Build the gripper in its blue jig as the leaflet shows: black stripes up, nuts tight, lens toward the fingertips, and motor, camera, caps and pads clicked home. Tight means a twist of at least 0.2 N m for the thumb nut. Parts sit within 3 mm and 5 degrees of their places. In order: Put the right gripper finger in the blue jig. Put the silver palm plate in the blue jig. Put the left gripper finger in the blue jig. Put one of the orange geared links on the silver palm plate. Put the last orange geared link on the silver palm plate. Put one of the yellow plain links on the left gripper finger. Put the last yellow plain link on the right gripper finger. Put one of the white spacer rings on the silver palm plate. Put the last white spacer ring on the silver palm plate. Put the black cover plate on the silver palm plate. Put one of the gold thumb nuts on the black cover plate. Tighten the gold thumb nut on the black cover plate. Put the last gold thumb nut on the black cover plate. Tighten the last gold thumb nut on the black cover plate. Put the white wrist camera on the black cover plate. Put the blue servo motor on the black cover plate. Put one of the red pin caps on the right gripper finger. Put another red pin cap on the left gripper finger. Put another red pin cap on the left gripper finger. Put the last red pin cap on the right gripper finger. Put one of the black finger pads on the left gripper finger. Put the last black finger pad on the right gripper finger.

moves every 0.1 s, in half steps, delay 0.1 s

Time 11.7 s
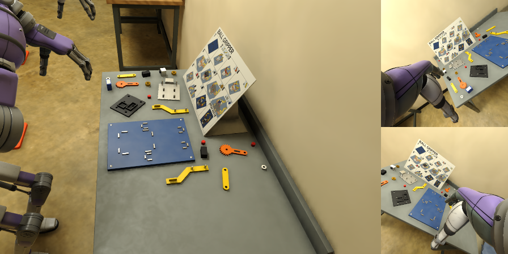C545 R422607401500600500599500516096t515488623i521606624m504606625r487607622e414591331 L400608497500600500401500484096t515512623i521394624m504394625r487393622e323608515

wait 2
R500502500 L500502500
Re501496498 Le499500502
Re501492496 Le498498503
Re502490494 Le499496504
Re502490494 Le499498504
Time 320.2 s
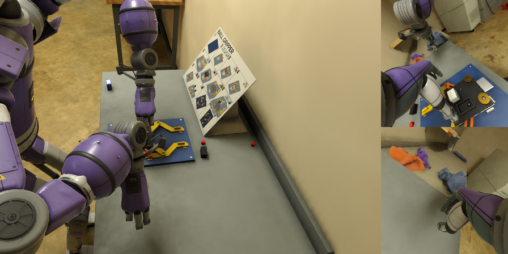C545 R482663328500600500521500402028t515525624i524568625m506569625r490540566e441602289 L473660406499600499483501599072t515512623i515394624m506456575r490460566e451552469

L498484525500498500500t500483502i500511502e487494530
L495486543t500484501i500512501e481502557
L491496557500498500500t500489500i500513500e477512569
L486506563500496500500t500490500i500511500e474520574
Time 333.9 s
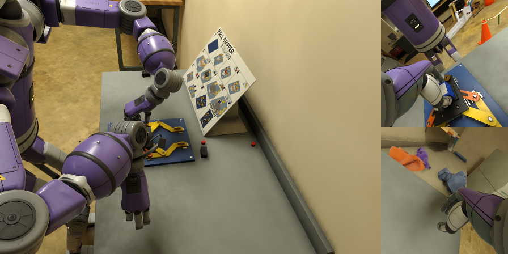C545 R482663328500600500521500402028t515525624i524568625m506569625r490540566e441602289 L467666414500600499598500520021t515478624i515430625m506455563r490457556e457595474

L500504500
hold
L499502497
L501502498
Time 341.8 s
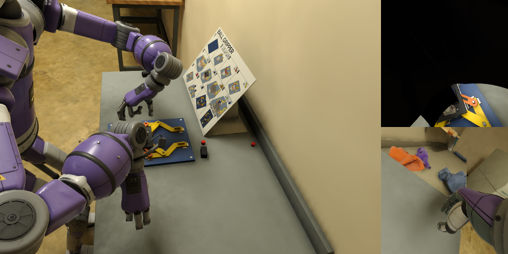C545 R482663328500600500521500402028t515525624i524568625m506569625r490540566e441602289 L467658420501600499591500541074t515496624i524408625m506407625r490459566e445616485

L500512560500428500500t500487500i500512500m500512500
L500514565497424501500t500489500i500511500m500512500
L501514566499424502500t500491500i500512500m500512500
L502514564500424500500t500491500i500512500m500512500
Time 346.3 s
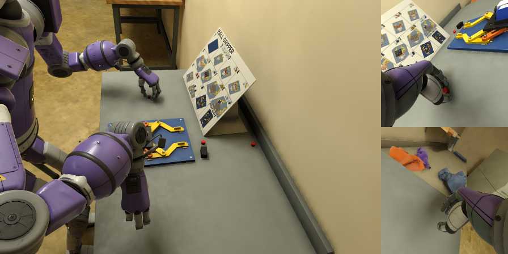C545 R482663328500600500521500402028t515525624i524568625m506569625r490540566e441602289 L470682477501600500405501530017t515469625i523438626m506436626r490460566e377655485

Lt500496500i500506500m500506500
Lt500497500i500506500m500505500
Lt500499499i500503499m500501499
Lt500492497i499504498m500503498r500500499
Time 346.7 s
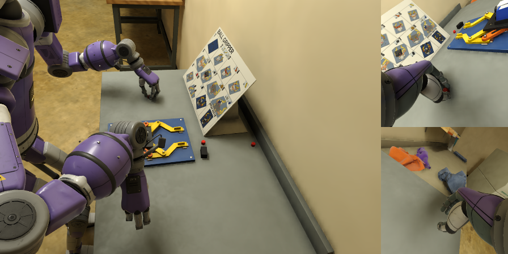C545 R482663328500600500521500402028t515525624i524568625m506569625r490540566e441602289 L470682477501600500405501530010t515467625i524444626m506441626r490460566e377655485

Lt501486495i499506497m500505497r500500497
Lt502483494i498508497m500507497
Lt502484495r500500497
Lt501486496m500508497r500500497
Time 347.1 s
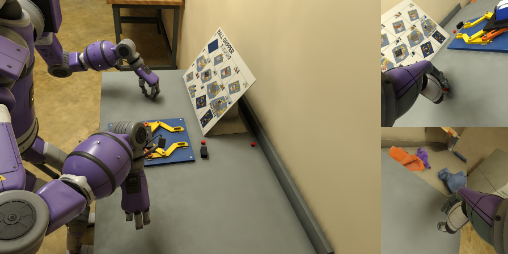C545 R482663328500600500521500402028t515525624i524568625m506569625r490540566e441602289 L470682477501600500405501530006t515464623i524445625m506441625r490460564e377655485

Li499505498m500509496
Lr500500497
Lr500500497
hold
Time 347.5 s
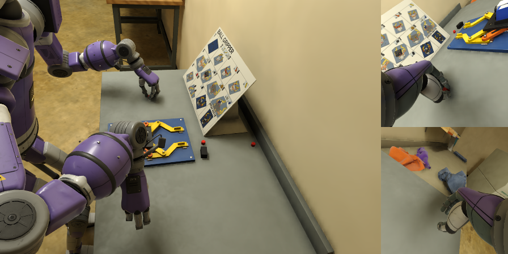C545 R482663328500600500521500402028t515525624i524568625m506569625r490540566e441602289 L470682477501600500405501530005t516464624i523446625m507441626r490460560e377655485

Lm499509496r500499498
hold
hold
L500496500r500499499
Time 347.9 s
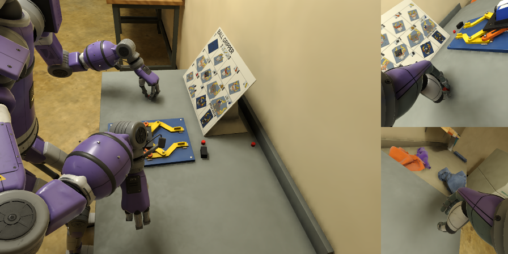C545 R482663328500600500521500402028t515525624i524568625m506569625r490540566e441602289 L470682477501600500405501530006t516464624i524445625m506441625r490459558e377655485

L501492498
L503488499
L503482499r500499499
L500476500e510500499
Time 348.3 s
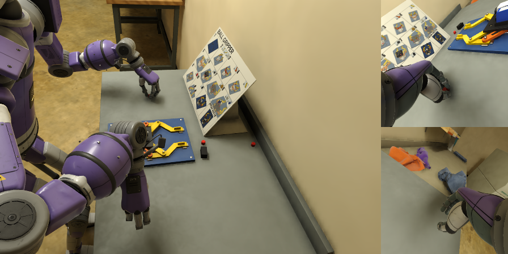C545 R482663328500600500521500402028t515525624i524568625m506569625r490540566e441602289 L470680477501600500405501530006t516464624i524445625m506441625r490458557e378655485

L498476499e510502492
L498486499e507502493
L500496500
hold
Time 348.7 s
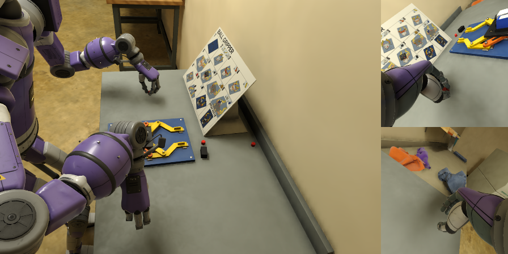C545 R482663328500600500521500402028t515525624i524568625m506569625r490540566e441602289 L470676477501600500405501530006t516464624i524445625m506441625r490457556e379655484

hold
L500484493502508501500
L498466482502516501500
L500460464500532500500
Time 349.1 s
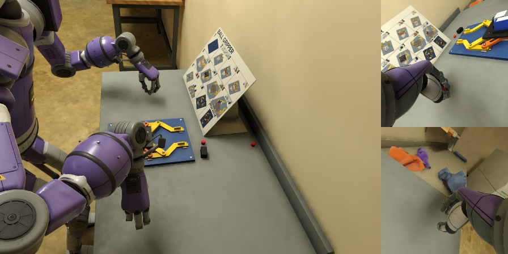C545 R482663329500600500521500402028t515525624i524568625m506569625r490540566e441602289 L470674476500600500406500534006t516464624i524445625m506441625r490457556e380655485

L503464446500546500500
L505468431500558500500
L505470424499566502500
L508470421499570502500
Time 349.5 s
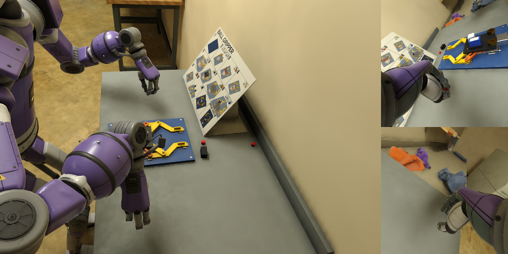C545 R482663328500600500521500402028t515525624i524568625m506569625r490540566e441602289 L471665461500600501430500571006t516464624i524445625m506441625r490457556e393651490

L508472423499568502500
L509476433497560501500
L508478445498550499500e563480496
L504482462500534500500e545476509
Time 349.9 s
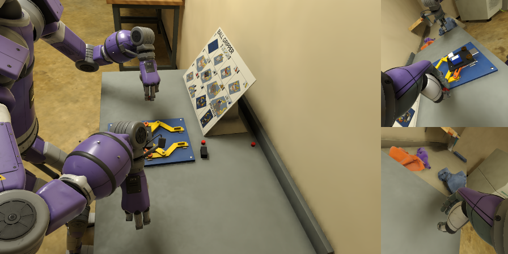C545 R482663328500600500521500402028t515525624i524568625m506569625r490540566e441602289 L473660446501600500469500595006t516464624i524445625m506441625r490457556e408647489

L502488475499522502500e530482508
L501494488497512501500
hold
hold
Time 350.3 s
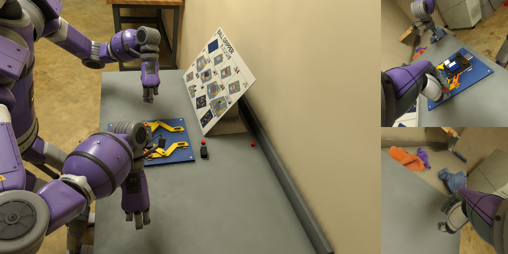C545 R482663329500600500521500402028t515525624i524568625m506569625r490540566e441602289 L473658443500600500479500598006t516464624i524445625m506441625r490457556e412645491

hold
hold
L501500498e502476530
Le501452559
L499500502500500500500e501440566
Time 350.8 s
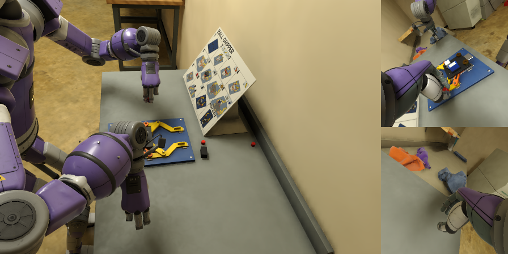C545 R482663328500600500521500402028t515525624i524568625m506569625r490540566e441602289 L473658443500600500479500598006t516464624i524445625m506441625r490457556e412640497

L499500502i499505498m499510495e503438560
Le505436554
Le508436546
Le509436540
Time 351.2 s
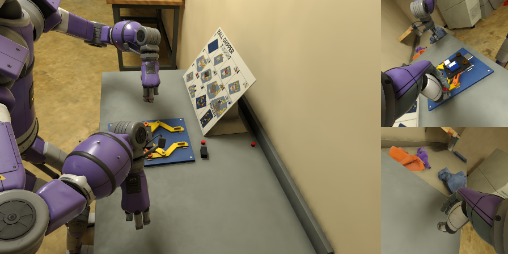C545 R482663328500600500521500402028t515525624i524568625m506569625r490540566e441602289 L473658443500600500479500598005t516464624i524445625m505441625r490457556e414626509

Le508438534
Le510438528
Le512440522
Le512442518
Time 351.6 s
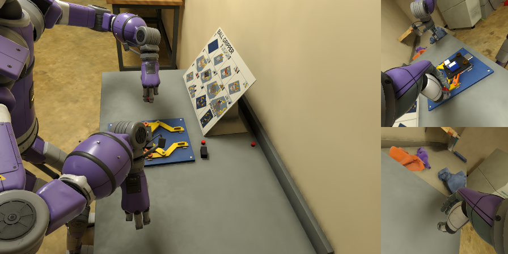C545 R482663328500600500521500402028t515525624i524568625m506569625r490540566e441602289 L473658443500600500479500598005t516464624i524445625m505441625r490457556e416612515

Le513444513
Le512444511
Le513446506
Le514444505
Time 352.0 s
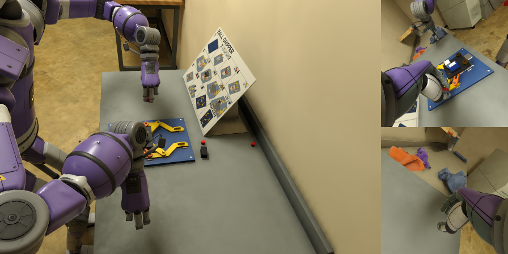C545 R482663328500600500521500402028t515525624i524568625m506569625r490540566e441602289 L473658443500600500479500598005t516464624i524445625m505441625r490457556e418603517

Le512446503
Le516448498
Lt499486495e515446496
Le517444492
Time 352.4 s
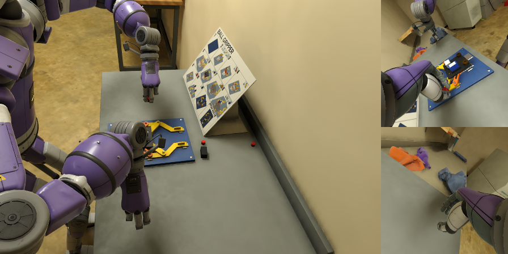C545 R482663329500600500521500402028t515525624i524568625m506569625r490540566e441602289 L473658443500600500479500598005t516464624i524445625m505441625r490457556e422588518

Le517448490
hold
hold
hold
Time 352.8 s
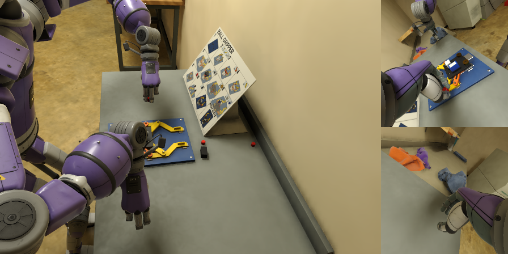C545 R482663328500600500521500402028t515525624i524568625m506569625r490540566e441602289 L473658443500600500479500598005t515464624i524445625m505441625r490457556e424581516

L500500500t499490497i499502500m501507497
Lt499491497
L505500496500502500500
L514496486500508500500i499503499
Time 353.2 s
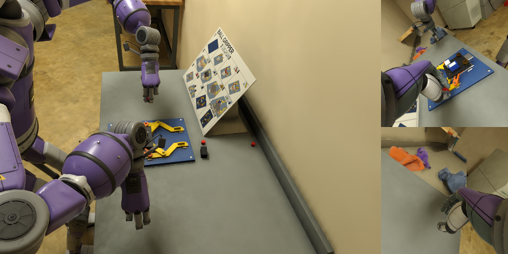C545 R482663329500600500521500402028t515525624i524568625m506569625r490540566e441602289 L474658443500600500480500598006t515464624i524445626m507441625r490457556e424582516

L527498470500514500500
L544506450500522500500
L550514433501532498500t500489497
L549520417501538498500t500488496i499504498m499508496
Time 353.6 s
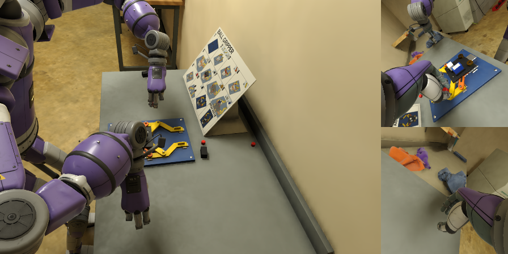C545 R482663329500600500521500402028t515525624i524568625m506569625r490540566e441602289 L481658435500600500493500600006t515464624i524445626m507441625r490457556e432584510

L539522406500542500500t500486495m499509496
L522522399500542500500i499505498
L506524395501544498500
L489526394499542497500m500510496
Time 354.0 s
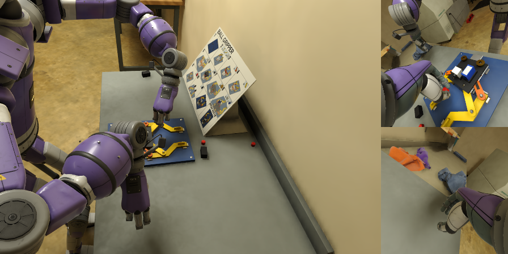C545 R482663329500600500521500402028t515525624i524568625m506569625r490540566e441602289 L488664411500600500529500596006t515464624i524445625m506441625r490457556e452593485

L477526402499538497500
L468526418499532497500
L470526437501524498500
L480526465500514500500
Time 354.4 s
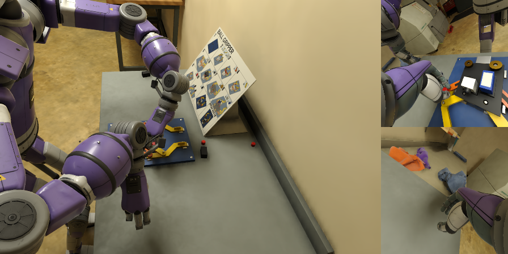C545 R482663328500600500521500402028t515525624i524568625m506569625r490540566e441602289 L482670392501600500552499585006t515464624i524445625m506441625r490457556e458598468

L488520485
hold
hold
hold
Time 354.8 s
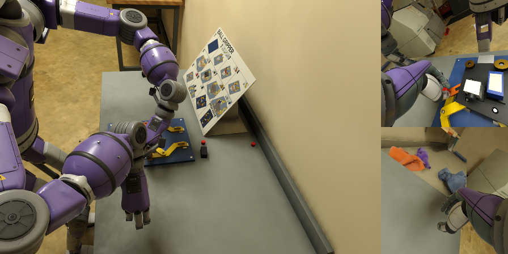C545 R482663328500600500521500402028t515525624i524568625m506569625r490540566e441602289 L481673390501600500554500584006t515464624i524445625m506441625r490457556e458600466

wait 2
L499502504500502500500
L497502508
L497502505
L498504503
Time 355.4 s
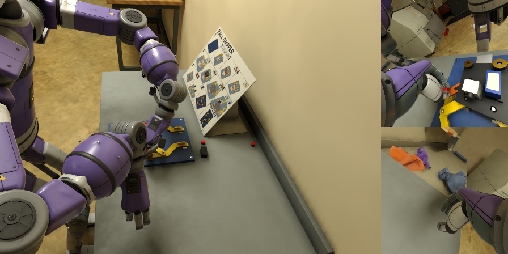C545 R482663328500600500521500402028t515525624i524568625m506569625r490540566e441602289 L480673391501600500555500584006t515464624i524445625m506441625r490457556e458600467

L499506502
L500506500t501486495m499510495
L500506500
L500508500
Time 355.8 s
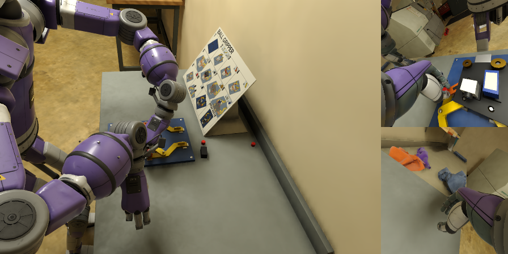C545 R482663328500600500521500402028t515525624i524568625m506569625r490540566e441602289 L480674391501600500554500584006t515464624i524445625m506441625r490457556e458601467

hold
Lt499493498m501507497
hold
hold
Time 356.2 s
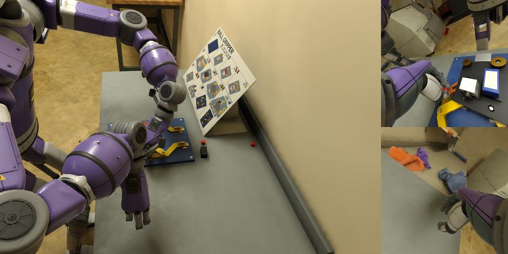C545 R482663328500600500521500402028t515525624i524568625m506569625r490540566e441602289 L480675391501600500554500584004t516463624i524446625m506441625r490457556e458601467

Lt500490497
hold
hold
Lt501485494i498506498m499510495
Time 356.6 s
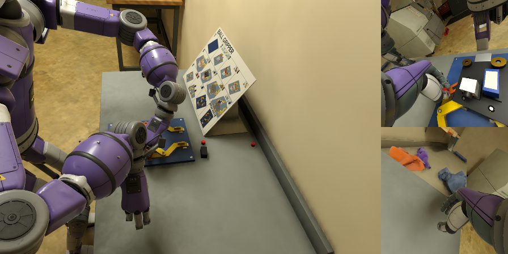C545 R482663328500600500521500402028t515525624i524568625m506569625r490540566e441602289 L480675391501600500555500584006t515464624i524446625m507441625r490457556e458601467

L500502500t501483494m499511495
L500506500
L498512499i498507497
L497514501t501481493i498508497m499512495
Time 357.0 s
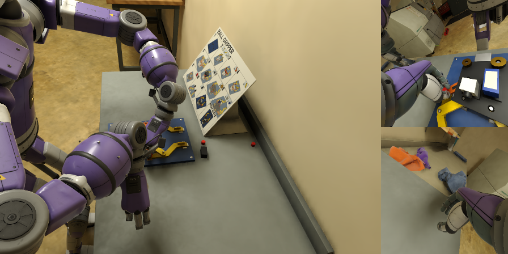C545 R482663329500600500521500402028t515525624i524568625m506569625r490540566e441602289 L480675391501600499554500584005t515464624i524446625m506441625r490457556e457602467

L499516502t501479491i498509496m499512494
Lt502477490m500513494
hold
Li498507497
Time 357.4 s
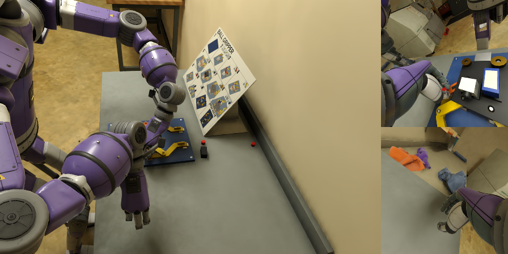C545 R482663329500600500521500402028t515525624i524568625m506569625r490540566e441602289 L480676391501600499554500584004t515464624i524448624m505442624r490457556e457602467

Lt501477491
hold
hold
L499506502
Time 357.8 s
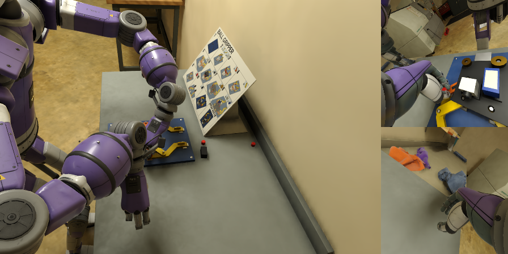C545 R482663329500600500521500402028t515525624i524568625m506569625r490540566e441602289 L480676391501600499554500584004t516464624i524448624m506441624r490457556e457602467

L499500502
L499498502
L499496502
hold
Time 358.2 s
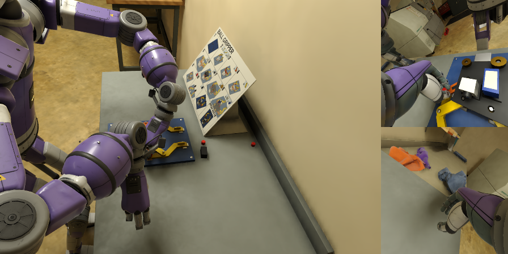C545 R482663328500600500521500402028t515525624i524568625m506569625r490540566e441602289 L480675391501600499554500584004t516464624i524448624m507441625r490457556e458602467

L500498500
hold
hold
hold
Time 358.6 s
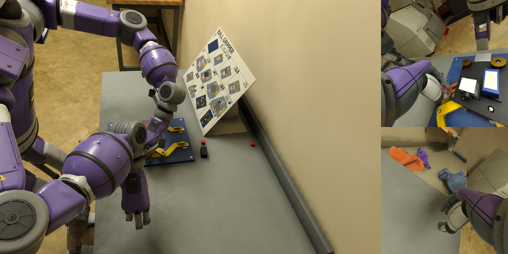C545 R482663328500600500521500402028t515525624i524568625m506569625r490540566e441602289 L480675391501600500554500584004t516464624i524448624m507441625r490457556e457601467

L498504499t500488496i499503499m499507497
L497508501t499500500i500501500m500501500
Lt500501500i500499500m500499500
L499502502t500501500i500498500m501498500
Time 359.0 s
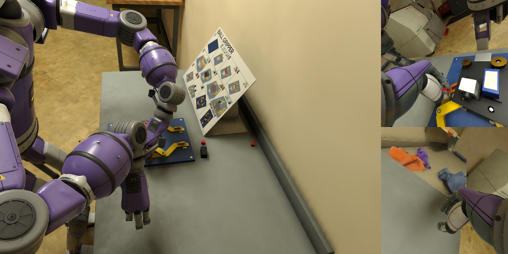C545 R482663329500600500521500402028t515525624i524568625m506569625r490540566e441602289 L480675391501600499554500584006t515465624i524448625m506440625r490457556e457602467

Lt501501500i500497500m500498500
L500500500t501502500i500497500m500497500
Lt500508500i500488500m500492500r500501504
Li500488501m500492500r500502506
Li500490501m500496500r500503507
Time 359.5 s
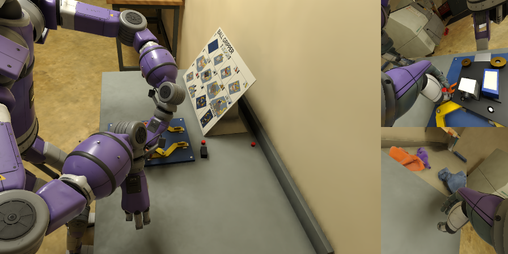C545 R482663329500600500521500402028t515525624i524568625m506569625r490540566e441602289 L480676391501600500555500584015t516469624i524443624m507435625r490458557e457602467

Lr500501505
L500498500m500502500r500500504e503490499
L502484501500496500500
L506466502500490500500
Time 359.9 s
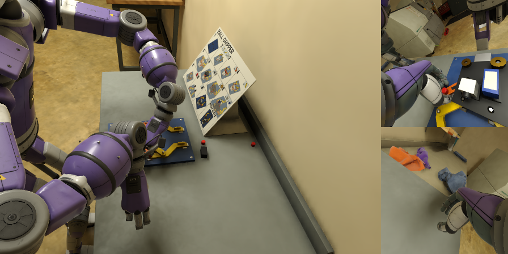C545 R482663329500600500521500402028t515525624i524568625m506569625r490540566e441602289 L480675391501600500555500584027t515474624i524433625m507431625r490460564e458601467

L514450505500476500500
L520444506500462500500
L528444509500448500500
L531448511500440500500
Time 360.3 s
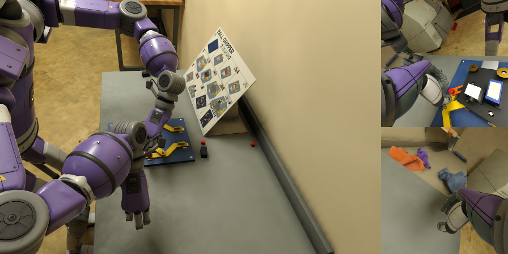C545 R482663329500600500521500402028t515525624i524568625m506569625r490540566e441602289 L483664393501600500534499594027t515474624i524433625m507432625r490459566e457590474

L530454508498442499500
L525464505498452499500
L518474505499466502500
L511484502499478502500
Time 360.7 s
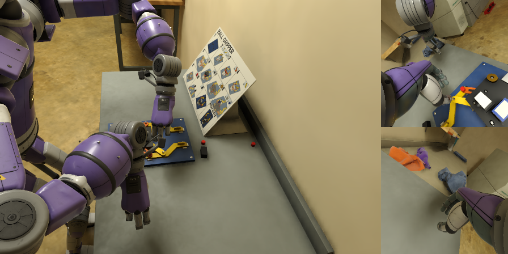C545 R482663329500600500521500402028t515525624i524568625m506569625r490540566e441602289 L489656394502600500498500600027t515474624i524433625m507432625r490459566e456580477

L506494502500488500500
hold
hold
L498500499
